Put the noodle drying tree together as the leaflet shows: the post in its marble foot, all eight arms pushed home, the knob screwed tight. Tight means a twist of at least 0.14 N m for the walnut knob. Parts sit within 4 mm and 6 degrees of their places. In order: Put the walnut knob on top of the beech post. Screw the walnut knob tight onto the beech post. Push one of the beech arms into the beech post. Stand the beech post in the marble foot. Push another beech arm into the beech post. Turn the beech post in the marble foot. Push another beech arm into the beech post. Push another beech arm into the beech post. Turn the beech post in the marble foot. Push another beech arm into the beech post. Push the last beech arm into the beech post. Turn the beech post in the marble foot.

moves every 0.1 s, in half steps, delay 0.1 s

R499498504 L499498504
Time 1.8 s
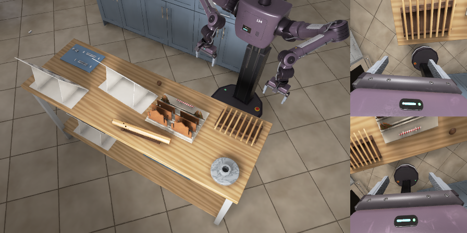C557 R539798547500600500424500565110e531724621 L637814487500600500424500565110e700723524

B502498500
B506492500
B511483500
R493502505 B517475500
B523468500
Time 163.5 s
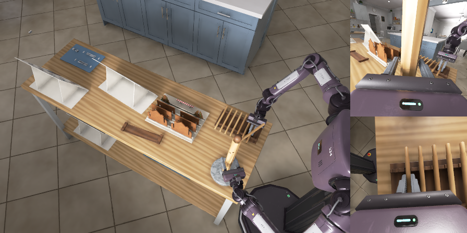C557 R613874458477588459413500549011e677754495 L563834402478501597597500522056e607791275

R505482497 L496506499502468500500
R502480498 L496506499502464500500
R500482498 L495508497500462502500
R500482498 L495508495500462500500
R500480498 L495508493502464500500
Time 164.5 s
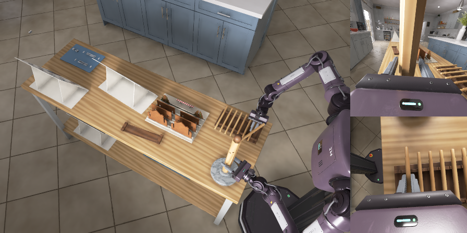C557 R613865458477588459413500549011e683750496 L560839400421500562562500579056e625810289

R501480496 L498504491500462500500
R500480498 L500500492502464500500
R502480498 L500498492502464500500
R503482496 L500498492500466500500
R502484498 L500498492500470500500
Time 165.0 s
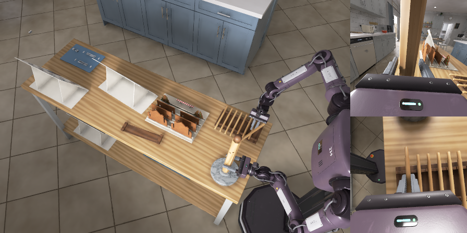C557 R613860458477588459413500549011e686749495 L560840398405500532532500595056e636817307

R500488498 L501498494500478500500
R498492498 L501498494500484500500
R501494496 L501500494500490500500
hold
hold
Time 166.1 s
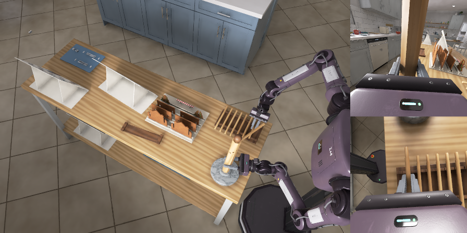C557 R613858458477588459413500549011e687749495 L559840397402500518518500598038e641818315

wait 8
L501498496
hold
hold
R496474491502496500500 L501498496500504502500
R489448485502490500500 L502498498500510502500
R479426482500486500500 L502498498500516500500
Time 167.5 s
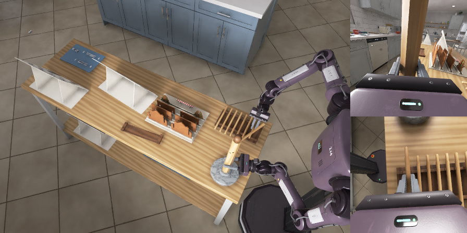C557 R612854458477588459412499547011e688748495 L559840397402500519519500598038e641818314

R471414474500482500500 L502496500500524500500
R459416469500478500500 L504494503500532500500
R447428467500476500500 L503492505500536500500
R434446464500474500500 L503490507500536502500
R424458462500474500500 L504490509500536502500
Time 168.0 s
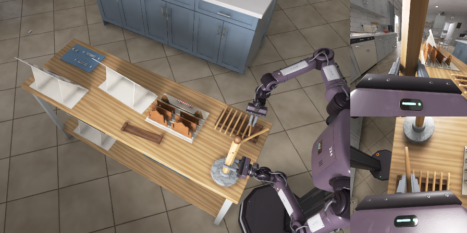C557 R600834450486588455404499529011e676745496 L559840397409501542542500591038e634815297

R420462462500474500500e389482484 L505488507502528502500
R420462460502474500500 L505488503502520502500
R420460460502474500500 L506490499
R421458458500474502500 L504494499500500502500
R421456458500474502500 L503496496
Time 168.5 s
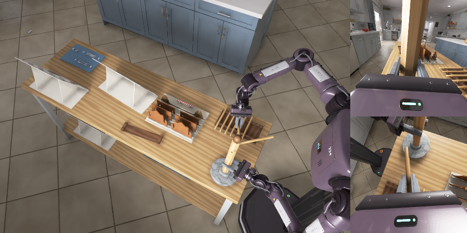C557 R577823440498588453400500503011e647740488 L560840399419501558558500581038e630812290

R427458457502474500500 L503500496
R443466448502478500500
R463478440502486500500e440480445 L501502496
R486490446500492502500
R504498460500498502500 L502500498500500500500
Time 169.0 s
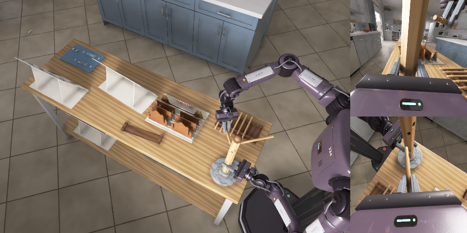C557 R561815427507589454401499484011e628735474 L560840399418500558558500582038e630812291

R509502477 L502500498
hold
hold
hold
hold
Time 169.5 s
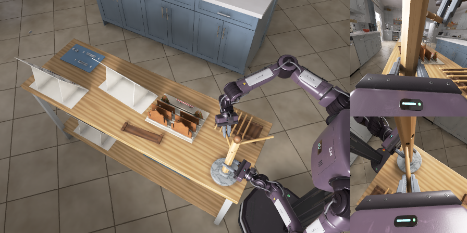C557 R561815423507589454401499484011e628736474 L560840399418500558558500582038e630812291

hold
L504500499
hold
hold
R499502494
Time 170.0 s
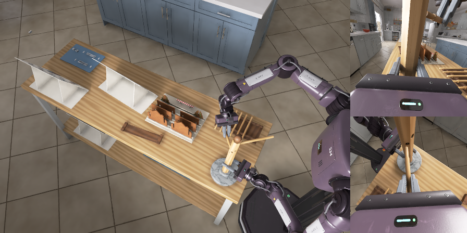C557 R561815423507589454401499484011e628736474 L560840399418500558558500582038e630812291

R496504489
hold
hold
hold
hold
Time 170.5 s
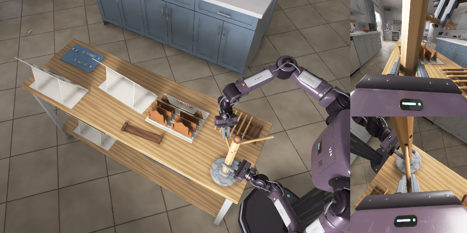C557 R560816422507589454401499484011e627736474 L560840399418500558558500582038e630812291

hold
hold
R504498499
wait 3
R502498492
R503498486
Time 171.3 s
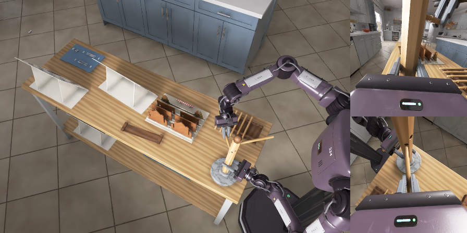C557 R561816421507589454401499484011e627736474 L560840399418500558558500582038e630812291

R504500482
R505498483
R504498491
hold
hold
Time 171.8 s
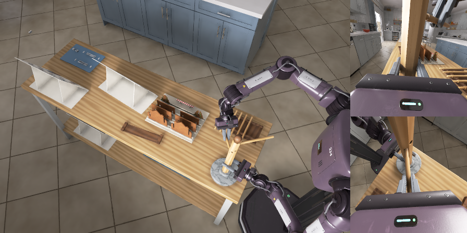C557 R561816419507589454401499484011e627737473 L560840399418500558558500582038e630812291

R504498491
R505498483
R504498478
R504498478
R506498481
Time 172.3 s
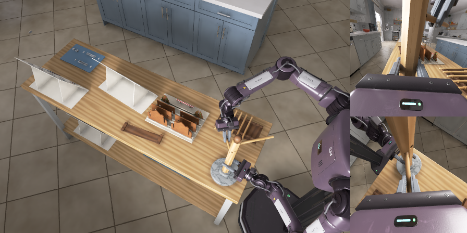C557 R561816415507589454401499483011e626737473 L560840399418500558558500582038e630812291

R505498485
R504498491
hold
hold
R504496493
R504496491
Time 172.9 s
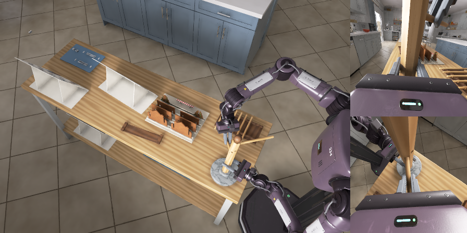C557 R562816413507589454401499484011e626737472 L560840399418500558558500582038e630812291

R504496491
R504496491
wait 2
R501496494
R501498496498500500516
R500498498498500500500
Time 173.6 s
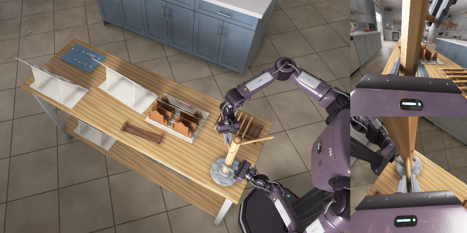C557 R562816412507589455401499483011e626737472 L560840399418500557557499582038e630812291

hold
hold
hold
hold
hold
